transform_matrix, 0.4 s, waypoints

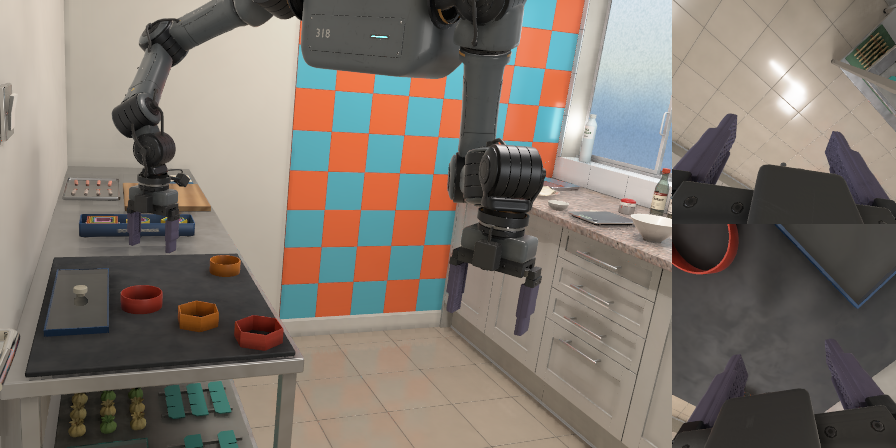R 272 -358 97, 1 0 -100, 32 -95 0, 83. L 274 420 190, 0 0 -100, 0 -100 0, 94. Base. Camera 1080 726 524, -78 -57 -26, -61 79 9
right matrix: 0.947 0.320 0.008 0.272 0.320 -0.947 -0.001 -0.358 0.007 0.004 -1.000 0.097; gripper: 0.083
left matrix: 1.000 0.000 0.000 0.274 0.000 -1.000 0.001 0.420 0.000 -0.001 -1.000 0.190; gripper: 0.094
base: 0.000 0.000 0.000

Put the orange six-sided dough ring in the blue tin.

right matrix: 0.998 0.070 0.010 0.323 0.070 -0.998 -0.001 -0.202 0.010 0.002 -1.000 0.091
left matrix: 1.000 0.000 0.000 0.274 0.000 -1.000 0.000 0.421 0.000 0.000 -1.000 0.190
